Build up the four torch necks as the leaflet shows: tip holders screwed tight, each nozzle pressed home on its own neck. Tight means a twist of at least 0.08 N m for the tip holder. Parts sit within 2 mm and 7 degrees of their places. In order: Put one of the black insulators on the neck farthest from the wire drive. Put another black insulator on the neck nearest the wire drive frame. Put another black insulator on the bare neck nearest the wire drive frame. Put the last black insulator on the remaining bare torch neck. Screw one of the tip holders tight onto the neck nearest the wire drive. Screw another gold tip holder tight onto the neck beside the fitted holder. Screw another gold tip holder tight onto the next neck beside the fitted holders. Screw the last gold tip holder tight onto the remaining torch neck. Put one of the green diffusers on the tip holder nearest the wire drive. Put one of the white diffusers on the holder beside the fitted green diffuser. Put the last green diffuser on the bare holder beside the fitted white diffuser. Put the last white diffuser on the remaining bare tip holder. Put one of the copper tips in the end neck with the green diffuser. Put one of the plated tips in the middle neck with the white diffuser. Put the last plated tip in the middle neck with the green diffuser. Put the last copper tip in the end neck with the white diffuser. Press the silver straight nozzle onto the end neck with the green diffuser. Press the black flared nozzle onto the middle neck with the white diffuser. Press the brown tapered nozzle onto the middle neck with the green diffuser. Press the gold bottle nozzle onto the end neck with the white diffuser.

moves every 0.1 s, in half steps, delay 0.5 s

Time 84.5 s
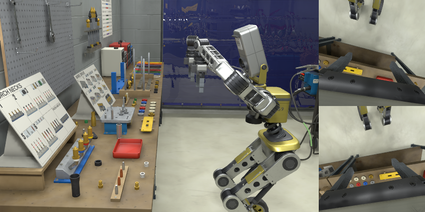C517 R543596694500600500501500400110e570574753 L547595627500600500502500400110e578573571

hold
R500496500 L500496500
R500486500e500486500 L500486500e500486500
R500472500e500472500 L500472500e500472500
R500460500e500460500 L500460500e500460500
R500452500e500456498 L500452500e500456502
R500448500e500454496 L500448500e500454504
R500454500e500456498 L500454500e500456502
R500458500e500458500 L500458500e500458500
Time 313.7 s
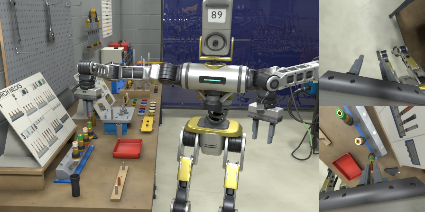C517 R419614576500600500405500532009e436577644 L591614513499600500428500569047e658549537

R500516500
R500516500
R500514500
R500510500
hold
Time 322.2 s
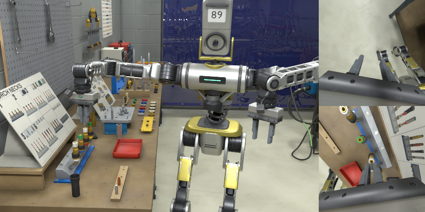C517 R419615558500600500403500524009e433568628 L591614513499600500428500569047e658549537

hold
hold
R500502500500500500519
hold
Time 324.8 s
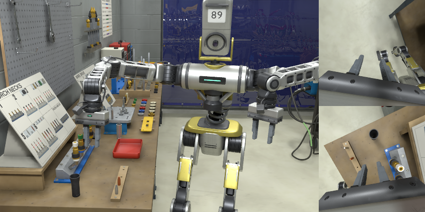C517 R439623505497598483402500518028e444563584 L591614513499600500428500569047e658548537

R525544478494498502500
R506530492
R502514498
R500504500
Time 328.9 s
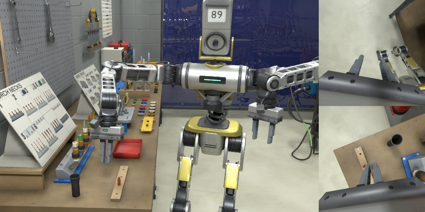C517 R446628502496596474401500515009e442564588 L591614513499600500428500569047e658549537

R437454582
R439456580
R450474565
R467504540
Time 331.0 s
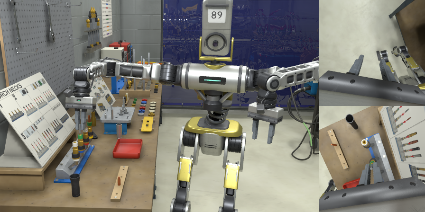C517 R418616538496597474401500515009e433568623 L591614513499600500428500569047e658549537

R500500500500500500519
hold
hold
hold
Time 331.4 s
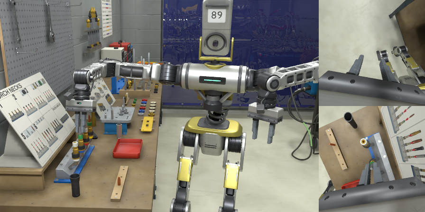C517 R418618538496596474401500515009e433568624 L591614513499600500428500569047e658549537

R500490500
R500472500
R506446498502500498500
R514424497506500498500e503470482
R537436490508500499500
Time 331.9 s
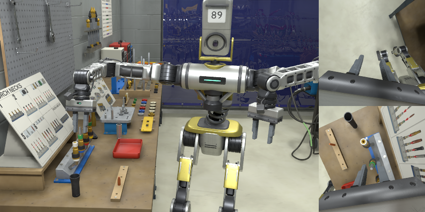C517 R418618538496596474401500515028e433568624 L591614513499600500428500569047e658549537

R567480480508500499500
R586524471510500499500
R590544464510500499500
R585554457510500499500
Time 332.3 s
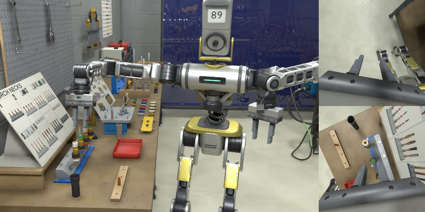C517 R419608538497597476401500515028e433565622 L591614513499600500428500569047e658549537

R577556451510500499500
R568558444510500497500e519490421
R560558436508500497500
R551558429508500499500
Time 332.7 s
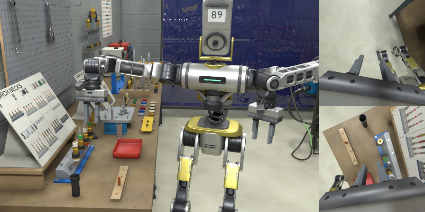C517 R436609533497598482401500515028e434562614 L591614513499600500428500569047e658549537

R543558423508500499500
R537558420508500499500
R531556424508500499500
R522554441506500498500
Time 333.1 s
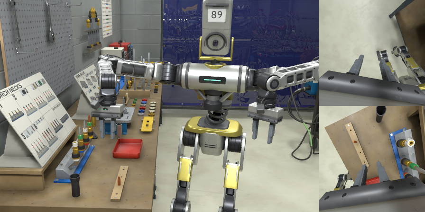C517 R449620523498599489401500515028e437561602 L591614513499600500428500569047e658548537

R512548467504500498500
R503536486502500500500
R498520496
R498508500
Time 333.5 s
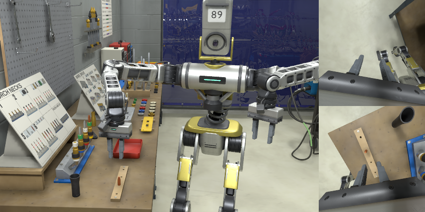C517 R459634505500600497401500516028e449565576 L591614513499600500428500569047e658548537

hold
hold
hold
hold
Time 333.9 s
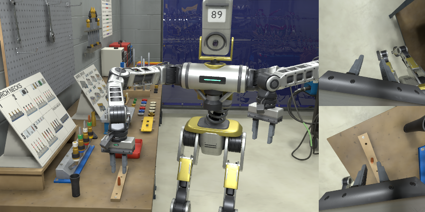C517 R461642500500600500401500516028e454570570 L591614513499600500428500569047e658548537

R500514500
R500528500
R498540500
R498540500
R500532502
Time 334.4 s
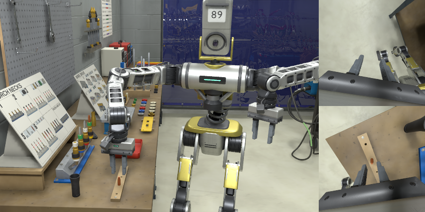C517 R461642500500600499401500516028e454570570 L591614513499600500428500569047e658548537

R500520500
R500510500
hold
hold
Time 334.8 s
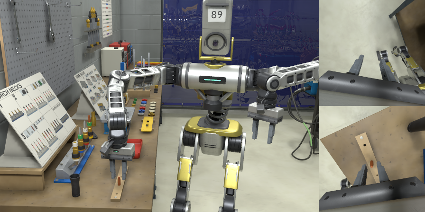C517 R461649500500600499401500516028e454574570 L591614513499600500428500569047e658548537

R500500500500500500471
hold
hold
hold
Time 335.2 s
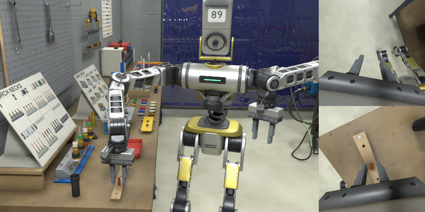C517 R461652500500600499401500516028e455576569 L591614513499600500428500569047e658548537

R500496500
R500478500
R498456500
R490436503
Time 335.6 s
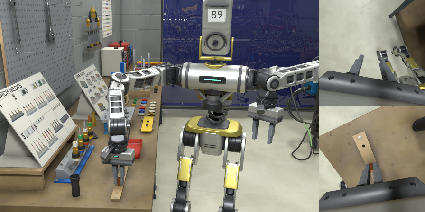C517 R461652500500600499401500516009e455576569 L591614513499600500428500569047e658548537

R481430509
R477444511
R479464511
R488484507
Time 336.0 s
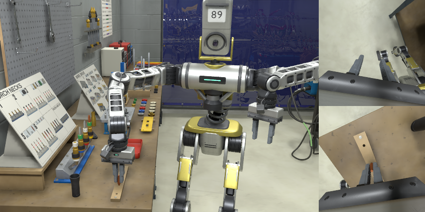C517 R461648500500600499401500515009e454573570 L591614513499600500428500569047e658548537

hold
hold
R486490505
R469478514e489486515
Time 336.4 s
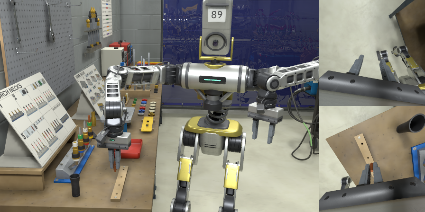C517 R457637502500600499401500516009e452569573 L591614513499600500428500569047e658548537

R448462523e482478529
R434452530
R424446535
R421444537
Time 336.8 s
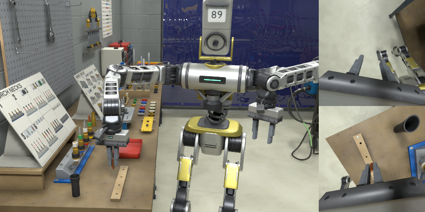C517 R455635503500600499401500515009e450567574 L591614513499600500428500569047e658548537

R421444537
R424444535
R426446535
R430452532
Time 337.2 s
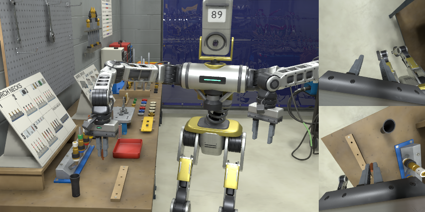C517 R442625509500600499401500515009e446563581 L591614513499600500428500569047e658548537

R448482523
R471512514
R488522507
R496514502
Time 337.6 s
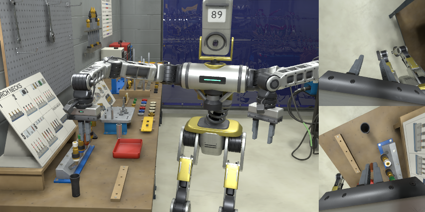C517 R425613516500600499401500516009e443560587 L591614513499600500428500569047e658548537

hold
R502504500
hold
R500502500
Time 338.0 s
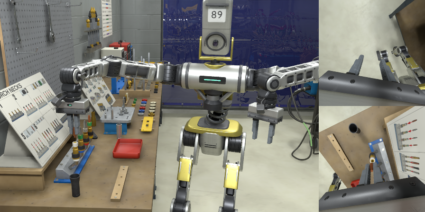C517 R418613520500600499401500516009e442561588 L591614513499600500428500569047e658548537

hold
hold
R500504500
R500510502
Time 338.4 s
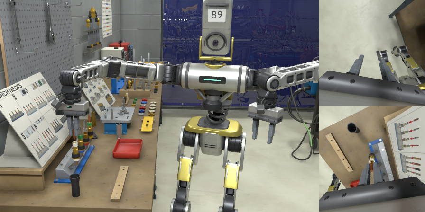C517 R418614520500600499401500515009e442561588 L591614513499600500428500569047e658548537

R500516502
R500518502
R500518500
R500514500
R500508500
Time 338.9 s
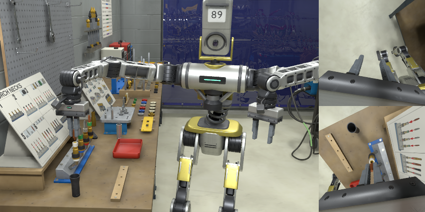C517 R418615520500600499401500515009e442562588 L591614513499600500428500569047e658548537

hold
hold
R500500500500500500519
hold
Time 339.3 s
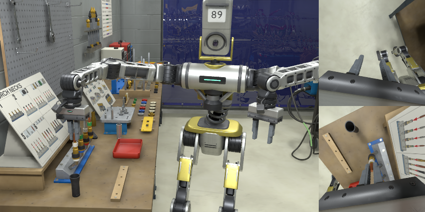C517 R418618520500600499401500516009e442563589 L591614513499600500428500569047e658548537

hold
hold
R500498500
R500480500500498500500
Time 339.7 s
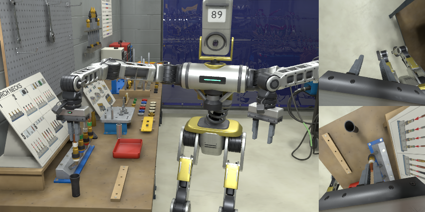C517 R418619520500600499401500516027e442563589 L591614513499600500428500569047e658548537

R502458502500496500500
R507438508496484500500
R513430519492470499516
R526444538490464499500e480476569
R536468556490462499500
R544494567492462499500
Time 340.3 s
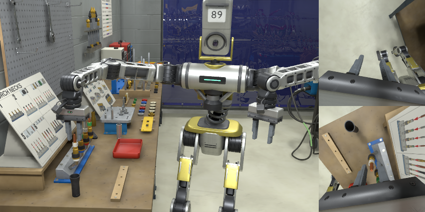C517 R418616520500600499401500515028e442562589 L591614513499600500428500569047e658548537

R546510569492462497500
R546518569492462497500
R544520571492464495500
R541522573492464495500
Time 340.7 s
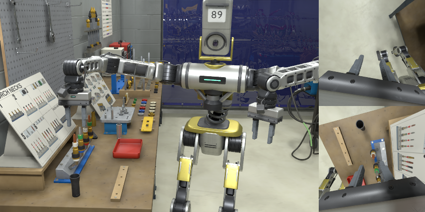C517 R422604526501600493400500493044e437557602 L591614513499600500428500569047e658549537

R539522575492462495500
R535524574492462494500
R531524576492462494500
R529524578494464494500
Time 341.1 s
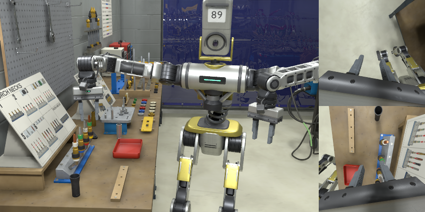C517 R431606541504599488406499466044e433564621 L591614513499600500428500569047e658549537

R529522580494464494500
R525524582495462492500e530550570
R519524581495462492500
R515524579497462492500
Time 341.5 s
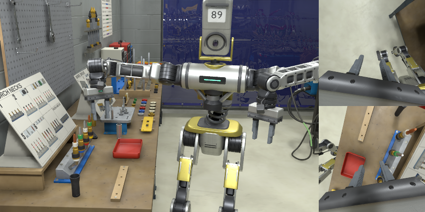C517 R439610557511598483419499442044e434573638 L591614513499600500428500569047e658549537

R515524581497462492500
R513526581497464492500
R509526583497464492500e546510561
R505526584499462490500e544492559
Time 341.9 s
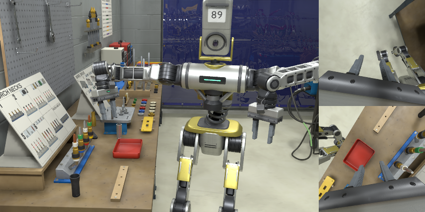C517 R444615572519597483435499424044e439581651 L591614513499600500428500569047e658549537

R503526586499462490500e543478553
R501528584499462490500e539470547
R501530578501464492500e532462536
R501534554500468494500e519462523
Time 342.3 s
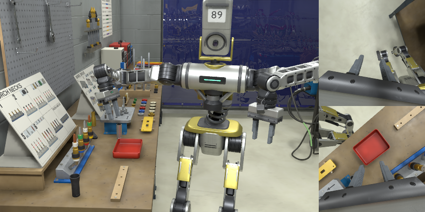C517 R447620589529595486458499409044e447589664 L591614513499600500428500569047e658549537

R502538530500476494500e505466510
R501530512500486496500e498476502
R500516504e496484498
Re500490502
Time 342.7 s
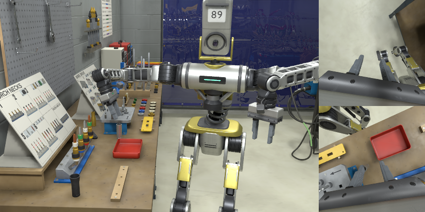C517 R447626609540592495488500401044e458584678 L591614513499600500428500569047e658549537

hold
hold
hold
R500520498
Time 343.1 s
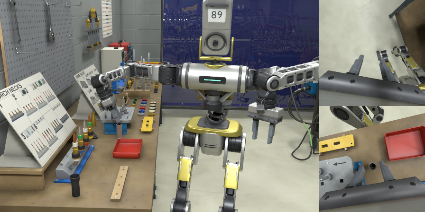C517 R448633615543590501503500400044e458578678 L591614513499600500428500569047e658549537

R500542498
R500558498
R500562500
R502548500e494508494
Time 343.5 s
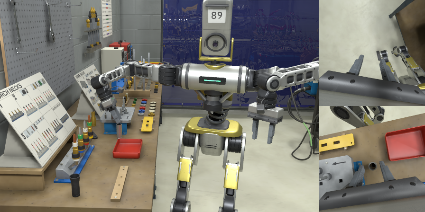C517 R448633615543590501502500400044e458578678 L591614513499600500428500569047e658549537

R500528500
R500512500
hold
R500500500
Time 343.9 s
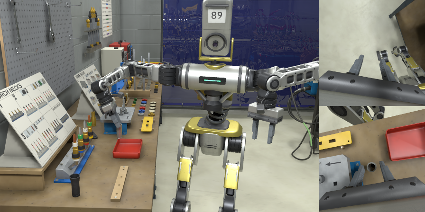C517 R448641615543590501502500400044e457578677 L591614513499600500428500569047e658549537

R500500500500500500460
R500500500500500500460
R500500500500500500470
hold
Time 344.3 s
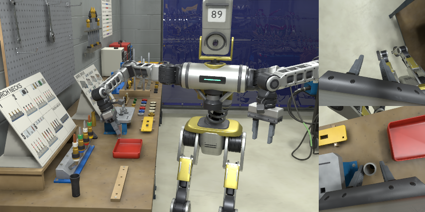C517 R448648615543590501502500400044e456579677 L591614513499600500428500569047e658548537

R500496500
R500482500500502500500
R498464498500504500500
R495442492500508500500
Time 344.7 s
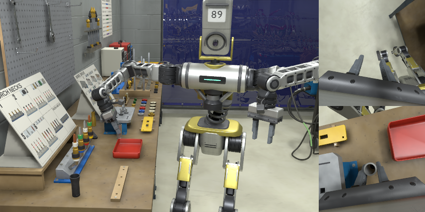C517 R448648615543590501502500400026e456579677 L591614513499600500428500569047e658548537

R491430485500510500500e502500502
R491442483500508500500e494504494
R493464488
R497484492500502500500
R498494498
